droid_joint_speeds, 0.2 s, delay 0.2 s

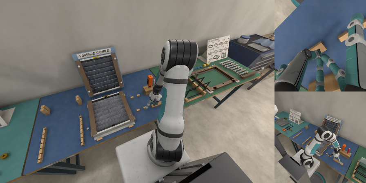R joints 28 29 125 1 26 -28, 429 -195 63, 0 1 -100, 100 -1 0, 5, tips 0 -10 147, 101 -33 139, 6 8 146, -8 10 147, -100 -33 139. Torso joints 753. Base. Camera 13 154 846, 59 -26 -77, -40 -92 0

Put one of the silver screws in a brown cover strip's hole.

[-0.31, -0.25, 0.23, -0.01, -0.01, 0.30, 1.00, 0.000, 0.000, 0.000, 0.000, 0.000, 0.000, 0.000, 0.000, 0.000, 0.000, 0.000, 0.000, 0.000, 0.000, 0.000, 0.000, 0.000, 0.000, 0.00]
